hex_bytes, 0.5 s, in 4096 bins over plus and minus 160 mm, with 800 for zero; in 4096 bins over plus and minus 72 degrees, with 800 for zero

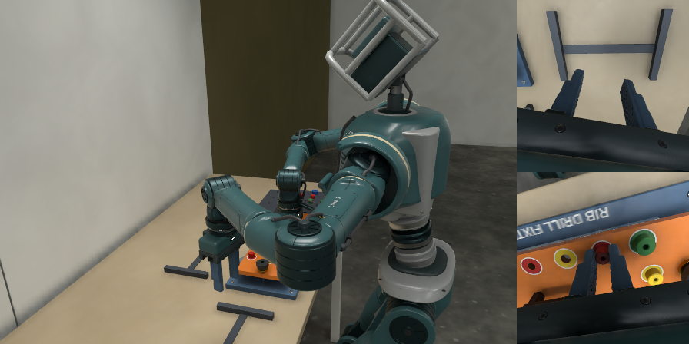R 72 623 1091, 1 100 0, -33 0 -94, 16. L -89 533 804, 0 100 1, -54 0 -84, 47. Base. Camera 699, -1 34 94, 100 4 0

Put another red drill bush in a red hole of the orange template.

80480083D800800800B20800800800800800800936800800800
